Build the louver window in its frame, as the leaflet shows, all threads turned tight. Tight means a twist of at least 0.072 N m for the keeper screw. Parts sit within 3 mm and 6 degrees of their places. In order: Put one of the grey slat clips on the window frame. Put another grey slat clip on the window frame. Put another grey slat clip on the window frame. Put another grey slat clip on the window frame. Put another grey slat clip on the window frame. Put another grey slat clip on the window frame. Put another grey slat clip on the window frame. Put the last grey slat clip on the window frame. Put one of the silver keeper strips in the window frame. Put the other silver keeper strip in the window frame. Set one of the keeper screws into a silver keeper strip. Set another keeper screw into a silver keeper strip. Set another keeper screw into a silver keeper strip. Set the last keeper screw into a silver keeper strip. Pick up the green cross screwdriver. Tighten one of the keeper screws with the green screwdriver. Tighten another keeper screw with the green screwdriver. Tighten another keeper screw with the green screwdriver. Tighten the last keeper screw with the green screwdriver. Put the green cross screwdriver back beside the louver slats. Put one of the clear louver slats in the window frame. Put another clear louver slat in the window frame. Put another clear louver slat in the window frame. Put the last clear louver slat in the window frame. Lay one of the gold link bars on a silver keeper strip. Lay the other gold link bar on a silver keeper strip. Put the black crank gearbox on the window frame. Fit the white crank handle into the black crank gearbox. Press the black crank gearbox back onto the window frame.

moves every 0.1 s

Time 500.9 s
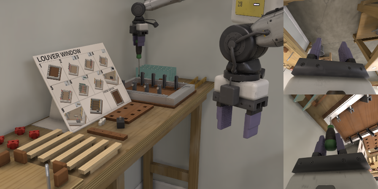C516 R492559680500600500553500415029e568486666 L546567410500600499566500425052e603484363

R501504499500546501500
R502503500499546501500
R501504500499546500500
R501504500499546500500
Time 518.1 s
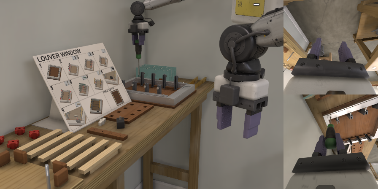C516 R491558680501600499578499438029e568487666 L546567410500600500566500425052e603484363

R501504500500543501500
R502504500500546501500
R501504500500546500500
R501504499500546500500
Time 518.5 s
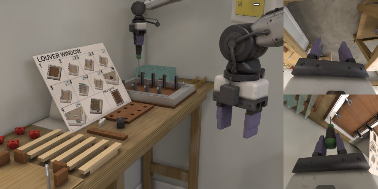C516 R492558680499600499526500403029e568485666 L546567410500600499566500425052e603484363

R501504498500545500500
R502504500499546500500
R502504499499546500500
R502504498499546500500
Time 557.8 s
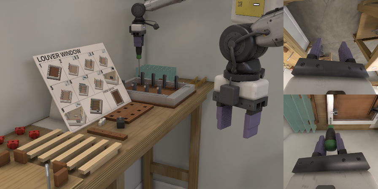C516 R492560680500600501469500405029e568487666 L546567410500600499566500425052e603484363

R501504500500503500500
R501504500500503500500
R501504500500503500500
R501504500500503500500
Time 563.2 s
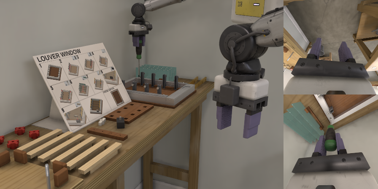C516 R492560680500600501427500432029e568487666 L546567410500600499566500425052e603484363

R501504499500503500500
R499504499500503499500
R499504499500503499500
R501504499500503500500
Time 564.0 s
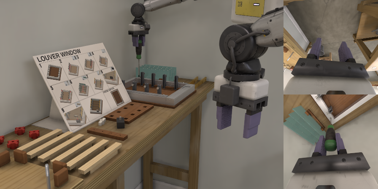C516 R492560680500600501419500441029e568487666 L546567410500600499566500425052e603484363

R501504499500503500500
R501504499500503500500
R501505499500503500500
R501504499500503500500
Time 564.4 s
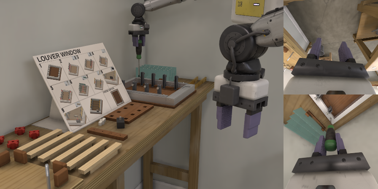C516 R492560680500600500417500444029e568487666 L546567410500600499566500425052e603484363

R501504499500503500500
R501504499500503500500
R501504499500503500500
R501505499500503500500
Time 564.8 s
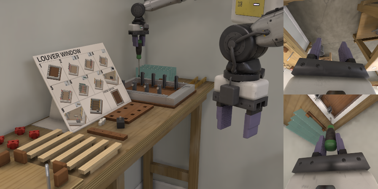C516 R492560680500600500415500447029e568487666 L546567410500600499566500425052e603484363

R501504499500503500500
R501504499500504500500
hold
R501504499500503500500
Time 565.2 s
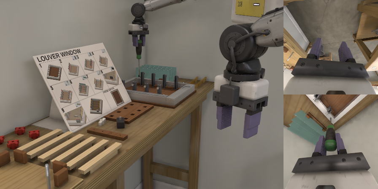C516 R492560680500600500413500450029e568487666 L546567410500600499566500425052e603484363

R501504499500503500500
R501504499500503500500
R501504499500503500500
R501504499500503500500
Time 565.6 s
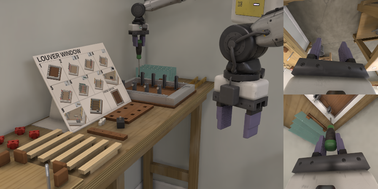C516 R492560680500600500412500453029e568487666 L546567410500600499566500425052e603484363

R501504499500503500500
R501504499500503500500
R499504499500503499500
R500500499500500500500
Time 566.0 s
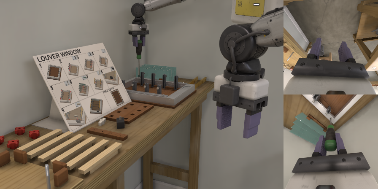C516 R492560680500600500410500457029e568488666 L546567410500600499566500425052e603484363

hold
R501500500
hold
hold
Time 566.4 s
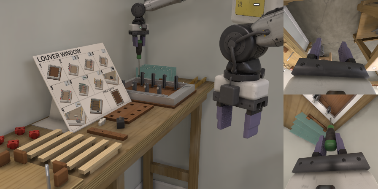C516 R492560680500600501410500456029e568487666 L546567410500600499566500425052e603484363

hold
R500502500
R500503500
R500505500
hold
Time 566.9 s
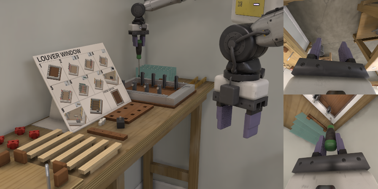C516 R492560680500600500410500456029e568487666 L546567410500600499566500425052e603484363

R500504500500502500500
R500504500500504500500
R502504500500505501500
R502504498501505501500
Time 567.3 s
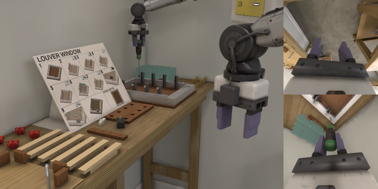C516 R492560681500600500409500459029e568487666 L546567410500600499566500425052e603484363

hold
R500504500500502500500
R500504499500502500500
R500504499500502500500
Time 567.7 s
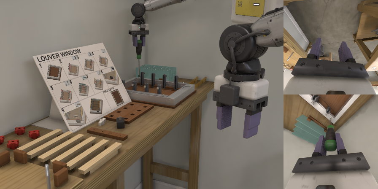C516 R492560680500600501407500462029e568487666 L546567410500600500566500425052e603484363

R500504499500502500500
R500504499500502500500
hold
hold
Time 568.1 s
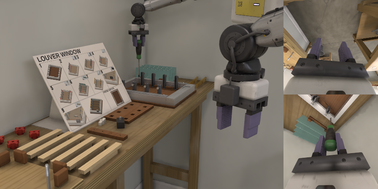C516 R492560680500600501407500464029e568487666 L546567410500600499566500425052e603484363

R500498499500499500500
R500491499500496500500
R500481500499492500500
R499473501499489500500
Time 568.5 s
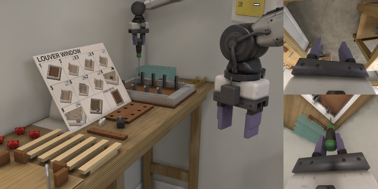C516 R492556680500600501409500458029e568485666 L546567410500600499566500425052e603484363

R499472499500486500500
R498473497500484500500
R496482493500482500500
R493493488500481500500
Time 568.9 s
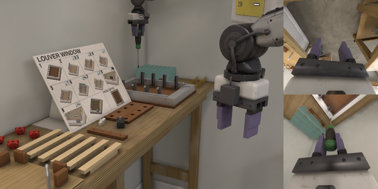C516 R491545679499600501421500438029e569479666 L546567410500600499566500425052e603484363

R492501484500481500500
R493501483500481501500
R494500485500481501500
R492500486500481500500
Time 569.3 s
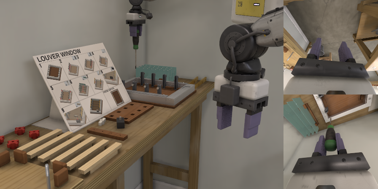C516 R488545672499600500442500419029e568483666 L546567410500600499566500425052e603484363

R492501485500481500500
R491501484500481500500
R492501485500481500500
R492501485500481500500
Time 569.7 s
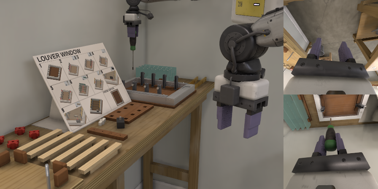C516 R484546665499600500467500406029e566490665 L546567410500600499566500425052e603484363

R492500486500481500500
R492500485500481500500
R493500486500481501500
R492500485500481500500
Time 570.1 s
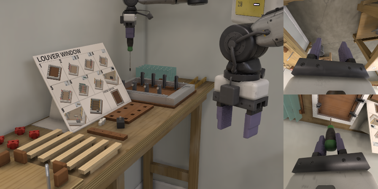C516 R481546659498600500495500400029e563495664 L546567410500600499566500425052e603484363

R492499486500481500500
R492500485500481500500
R492500486500482500500
R492500485500482500500
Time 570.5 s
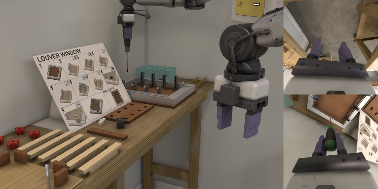C516 R478546653499600499523500403029e560501662 L546567410500600499566500425052e603484363

R493500485500481501500
R493500486500481501500
R491500486500481500500
R491500485500481500500
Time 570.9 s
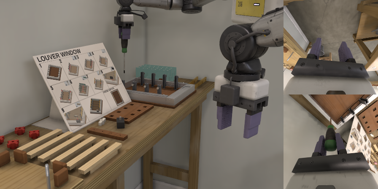C516 R474546647498600499549500413029e556504660 L546567410500600499566500425052e603484363

R492500485500481500500
R492500485500481500500
R492500485500481500500
R494500486500482501500
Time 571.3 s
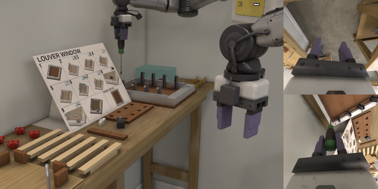C516 R471546641498600499569500428029e551508657 L546567410500600499566500425052e603484363

R495501487500483501500
R492500487500485500500
R491502486500487500500
R491504484500490500500
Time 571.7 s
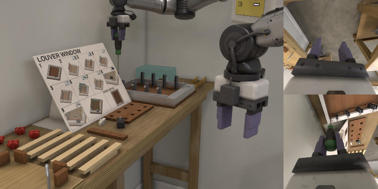C516 R468547634498600498586501449029e548510655 L546567410500600499566500425052e603484363

R492506484500494500500
R492506485
R494505488
R496503491500500500500
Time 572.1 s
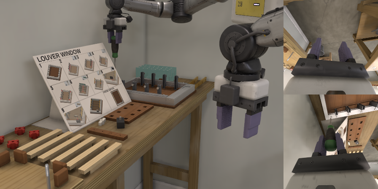C516 R465549628498600498588501453029e544514651 L546567410500600499566500425052e603484363

hold
R499500499
hold
hold
R500501500
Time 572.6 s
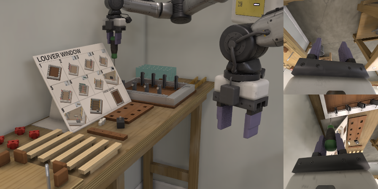C516 R464549627498600498589501454029e543514651 L546567410500600499566500425052e603484363

R500503500
R501505500
R501506500
R501506500
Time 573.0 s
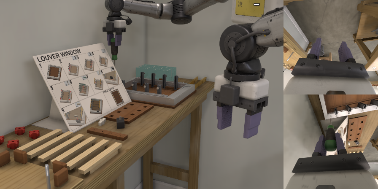C516 R465551627498600498589501453029e543515651 L546567410500600499566500425052e603484363

R500506500
R500506500
R501506501
R501506501
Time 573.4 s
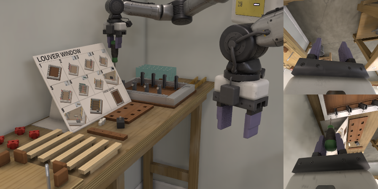C516 R465554627498600498589501453029e544516651 L546567410500600499566500425052e603484363

R500505500
R500505500
R500505500
R500504500
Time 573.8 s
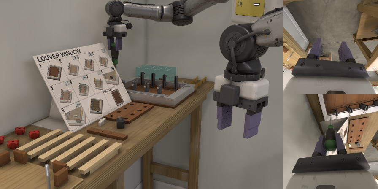C516 R465557627498600498589501453029e544517650 L546567410500600499566500425052e603484363

hold
R500501500
hold
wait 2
R500501500
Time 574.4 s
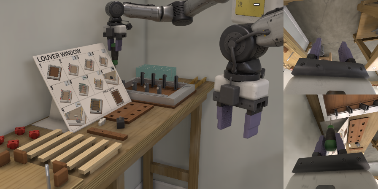C516 R465557627498600498589501453029e544517650 L546567410500600499566500425052e603484363

R499502499
R499503499
R499504500
R500504500
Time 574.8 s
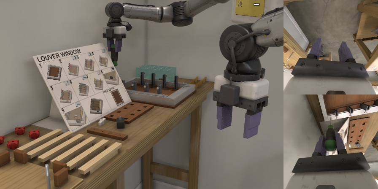C516 R464558627498600498589501453029e544517650 L546567410500600499566500425052e603484363

R500504500
R501504498501505500500
R501504500500511500500
R501504499500518500500
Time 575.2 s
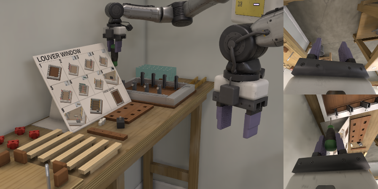C516 R464559627498600498585501447029e544518650 L546567410500600499566500425052e603484363

R501504499500523500500
R500503499500526499500
R500503500499527499500
R501503500499527500500
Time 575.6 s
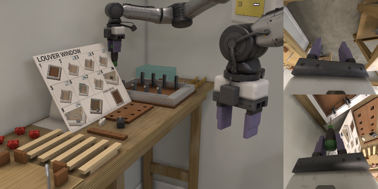C516 R464559627499600498565500424029e544519649 L546567410500600499566500425052e603484363

R501504500499528500500
R500504500499528499500
R500503498500527499500
R501503498500527500500
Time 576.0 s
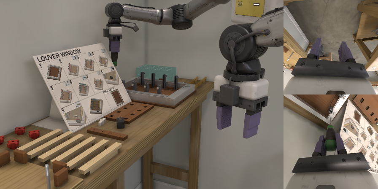C516 R464559627498600498525499403029e544521648 L546567410500600499566500425052e603484363

R501504499499527500500
R501504499499527500500
R499503499499527499500
R499503499499527499500
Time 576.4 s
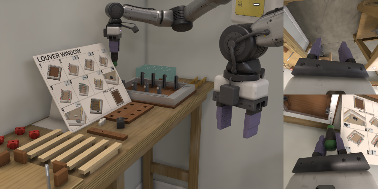C516 R464559627498600498486498401029e544523647 L546567410500600499566500425052e603484363

R501503498499527500500
R500503499499527500500
R501503500498528500500
R500504500498528500500
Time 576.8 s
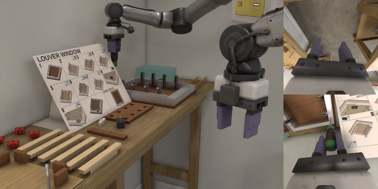C516 R464559627498600498449498414029e544526646 L546567410500600499566500425052e603484363

R500503498499527500500
R500503498499527500500
R500503498499527500500
R500503500498527500500
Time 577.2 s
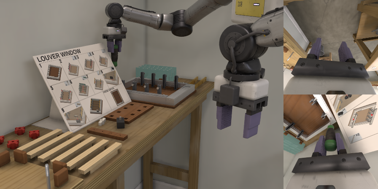C516 R464559627498600499419498441029e544528644 L546567410500600499566500425052e603484363

R500503500498527500500
R499503498499527500500
R499503498499527500500
R501503498499527501500
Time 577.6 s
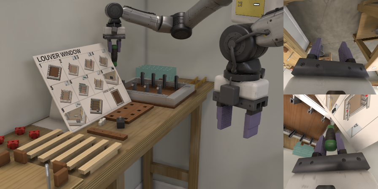C516 R464559627499600499403498476029e543531641 L546567410500600499566500425052e603484363

R500503500498527501500
R500503500498527501500
R499503498499527500500
R500503498499528501500
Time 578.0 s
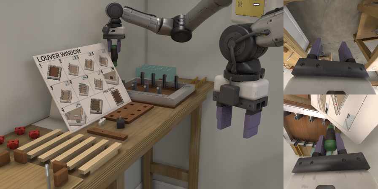C516 R464559627498600499401498515029e543534639 L546567410500600499566500425052e603484363

R500503499499527501500
R500503499499522501500
R500503499499516501500
R500503500499509501500
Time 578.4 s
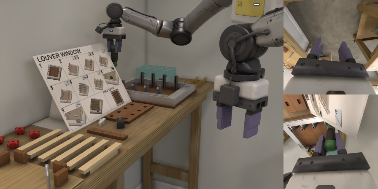C516 R464559627498600499411499546029e543537637 L546567410500600499566500425052e603484363

R500503500499504501500
hold
hold
R499502498500498501500e500497502
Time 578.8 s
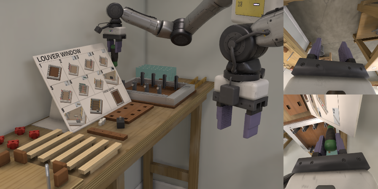C516 R464559627498600498413499549029e543537636 L546567410500600499566500425052e603484363

R499501498500496501500
R499499499e501493507
R499497499
R499496499e500492507
